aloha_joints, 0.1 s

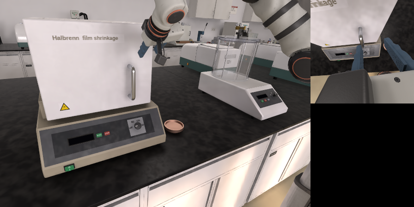R joints -21 140 77 -88 77 -98, 420 -516 456, 0 -76 -65, -98 -12 14, 55. Torso joints 915. Camera 674 40 559, -44 -79 -43, -88 47 5
[-0.359, 2.442, 1.341, -1.544, 1.344, -1.715, 0.57, 0.915]

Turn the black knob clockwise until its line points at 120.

[-0.418, 2.459, 1.330, -1.533, 1.303, -1.697, 0.57, 0.915]
